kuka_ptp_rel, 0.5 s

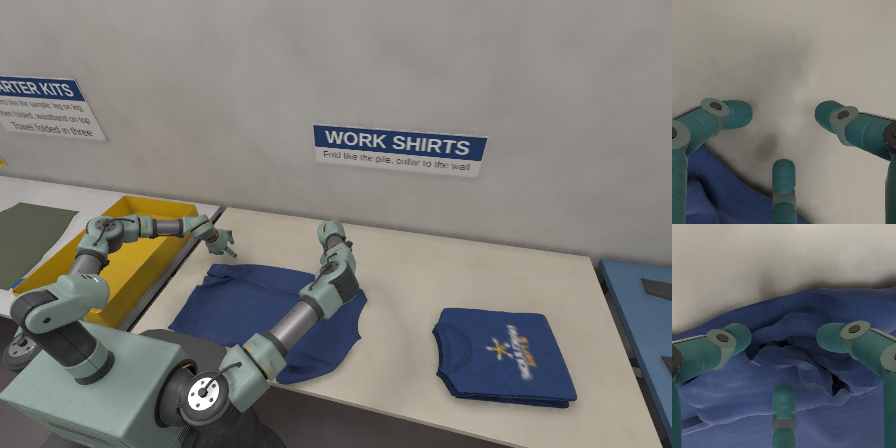R joints 96 31 -119 61 -96 83 -33, 626 -294 51, 0 0 -100, -83 -56 0, 52, tips 0 -34 147, 30 17 146, -29 17 147. L joints 96 24 -120 74 -115 58 44, 690 176 47, 42 0 -91, 91 0 42, 49, tips 0 32 146, 28 -17 147, -28 -16 147. Torso joints 327. Base. Camera -148 -550 1045, 72 22 -66, 25 -97 -4

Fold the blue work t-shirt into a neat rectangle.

R: PTP_REL {A1 4.84, A2 1.85, A3 0.02, A4 2.76, A5 -0.31, A6 3.81, A7 11.45}
R: GRIP(52.4)
L: PTP_REL {A1 1.67, A2 0.51, A3 0.39, A4 0.17, A5 2.65, A6 2.45, A7 -3.38}
